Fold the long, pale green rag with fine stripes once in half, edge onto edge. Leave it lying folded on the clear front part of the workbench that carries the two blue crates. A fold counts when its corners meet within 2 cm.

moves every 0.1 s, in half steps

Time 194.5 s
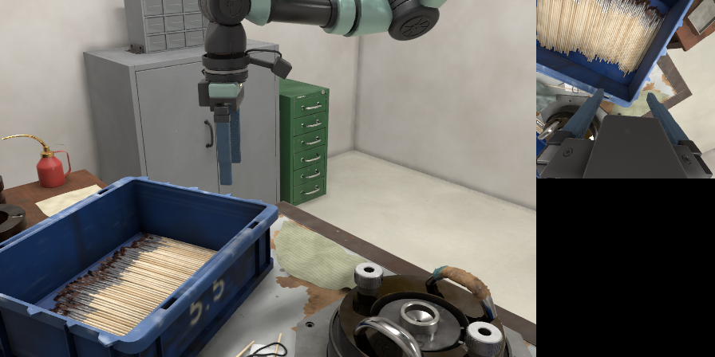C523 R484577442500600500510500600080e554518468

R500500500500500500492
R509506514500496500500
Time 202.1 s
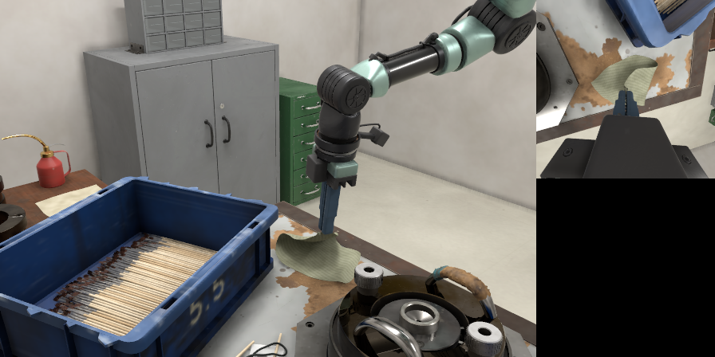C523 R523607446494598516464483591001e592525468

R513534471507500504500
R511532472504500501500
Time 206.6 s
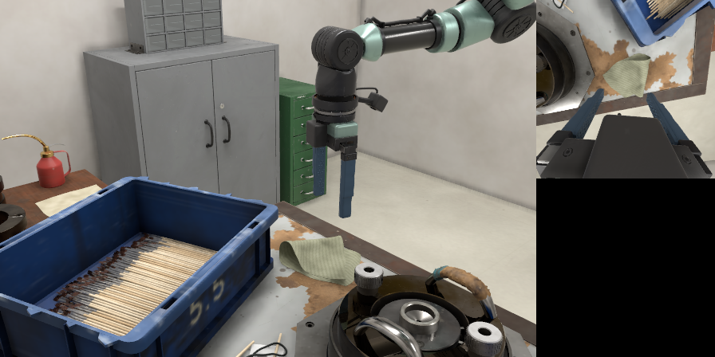C523 R524594446500600500463500593080e594520472

hold
hold
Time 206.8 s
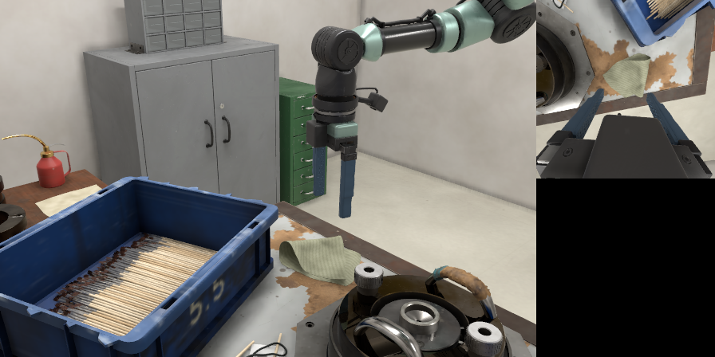C523 R524594446500600500463500593080e594520472

hold
hold
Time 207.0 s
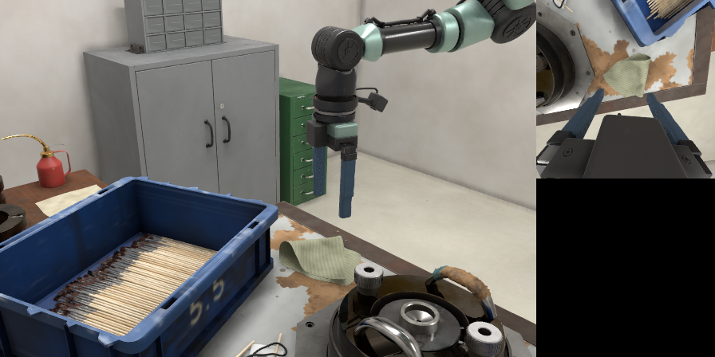C523 R524594446500600500463500593080e594520472

done
